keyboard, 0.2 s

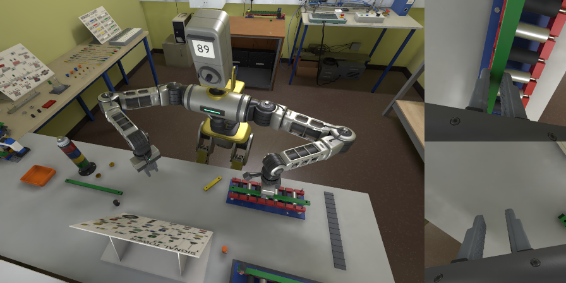R -296 737 492, 0 100 0, -72 0 -70, 28. L 189 769 393, 0 100 0, 23 0 97, 15. Base. Camera 1665, -3 74 67, 100 4 0

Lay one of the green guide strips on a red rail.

L> d1 f8 s1 x15
